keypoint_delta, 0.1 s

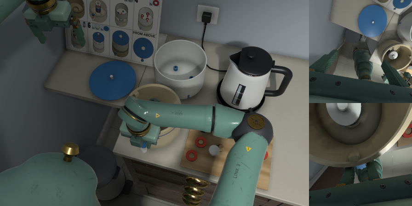R -85 828 334, 0 100 0, 95 0 -30, 27. L -299 566 548, 0 100 0, 99 0 -14, 110. Camera 919, -5 86 50, 100 6 0

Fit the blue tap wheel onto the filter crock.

R499500500525501492474501508 L500500500
